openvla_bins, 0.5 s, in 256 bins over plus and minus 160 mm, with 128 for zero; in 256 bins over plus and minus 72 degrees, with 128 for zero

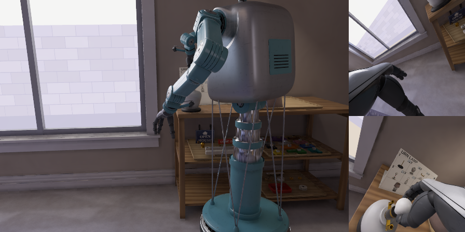R 106 -276 1720, 2 98 22, 37 -21 91, 36, tips 14 19 124, 24 70 125, 6 70 125. L -43 82 1268, 2 98 22, 64 15 -76, 96, tips 15 12 123, 21 -106 124, 4 -106 125. Base. Camera 1097, -2 -98 -22

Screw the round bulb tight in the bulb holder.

128 128 127 129 156 135 113 125 115 130 129 135 129 128 134 129 128 128 128 128 128 128 255 128 128 128 128 128 128 128 128 128 128 128 128
